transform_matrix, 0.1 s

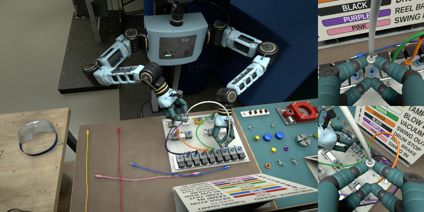R 548 -78 1132, 51 50 -71, 70 -71 0, 5, tips 19 -11 130, 19 10 130, -19 5 131, -19 -5 131. L 624 119 983, 69 -12 -72, -22 -98 -4, 4, tips 18 10 130, 19 -11 131, -19 -4 130, -19 5 130. Base. Camera 929 -249 1786, -56 11 -82, 16 99 3
right matrix: 0.503 0.701 0.505 0.548 0.496 -0.713 0.496 -0.078 0.708 0.001 -0.706 1.132; gripper: 0.005; thumb: 0.019 -0.011 0.130; index: 0.019 0.010 0.130; middle: -0.019 0.005 0.131; ring: -0.019 -0.005 0.131
left matrix: 0.693 -0.217 0.687 0.624 -0.185 -0.975 -0.121 0.119 0.696 -0.043 -0.716 0.983; gripper: 0.004; thumb: 0.018 0.010 0.130; index: 0.019 -0.011 0.131; middle: -0.019 -0.004 0.130; ring: -0.019 0.005 0.130
base: 0.000 0.000 0.000

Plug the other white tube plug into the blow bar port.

right matrix: 0.502 0.702 0.506 0.548 0.496 -0.713 0.496 -0.078 0.709 0.002 -0.705 1.132; gripper: 0.000; thumb: 0.019 -0.002 0.127; index: 0.020 -0.004 0.123; middle: -0.019 -0.012 0.122; ring: -0.019 0.011 0.122
left matrix: 0.699 -0.209 0.684 0.621 -0.184 -0.977 -0.110 0.119 0.691 -0.049 -0.721 0.974; gripper: 0.000; thumb: 0.018 -0.011 0.119; index: 0.020 0.026 0.104; middle: -0.019 0.027 0.107; ring: -0.019 -0.025 0.108
